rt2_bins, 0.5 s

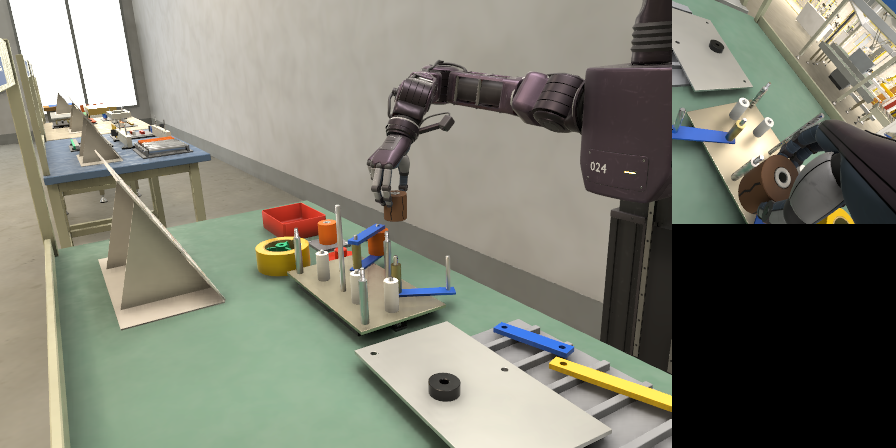R 428 -236 172, 0 0 -100, 93 36 0, 36, tips 13 14 104, 20 64 105, 5 62 105, -8 35 48, -18 34 43. Base. Camera 968 615 445, -42 -86 -30, -89 46 -7

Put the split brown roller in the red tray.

0 136 33 125 128 128 65 188 128 128 128 128 128 128 128 128 128 128 129 127 128 128 128 128 128 128
